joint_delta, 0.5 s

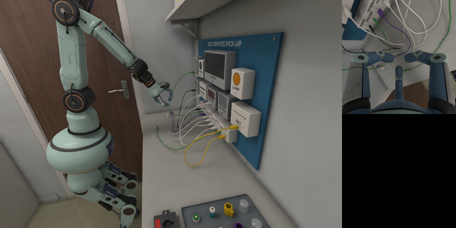R joints 6 -3 136 57 12 103, 417 0 223, 52 12 -85, -81 -26 -53, 27, tips 0 -21 132, 19 11 132, -19 11 133. Torso joints 255. Base. Camera 320 -836 539, 12 90 -42, 98 -17 -9

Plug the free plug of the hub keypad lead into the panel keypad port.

R415478571463524450500i500500500m500500500 B500500500
